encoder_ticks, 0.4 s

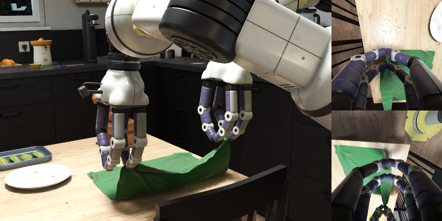R joints 132 9 -114 93 -50 70 92, 626 51 895, 4 10 -99, -93 37 0, 0, tips 29 -9 235, 29 12 235, -29 12 235, -29 -8 236. L joints 127 35 -121 86 -67 86 13, 785 359 877, 5 9 -99, 87 -50 0, 0, tips 29 7 235, 29 -11 236, -29 -12 235, -29 11 235. Torso joints 387. Camera 131 1174 1232, 51 -83 -21, -85 -52 -2
3553,2154,750,3104,1483,2842,3089,0,29,-9,235,29,12,235,-29,12,235,-29,-8,236,3495,2441,675,3026,1287,3022,2191,0,29,7,235,29,-11,236,-29,-12,235,-29,11,235,387

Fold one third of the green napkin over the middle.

3551,2156,706,3067,1485,2835,3176,0,29,6,228,29,-11,225,-29,-10,225,-29,15,225,3477,2391,656,2950,1313,3022,2301,0,29,-17,223,29,24,217,-29,22,218,-29,-22,217,387
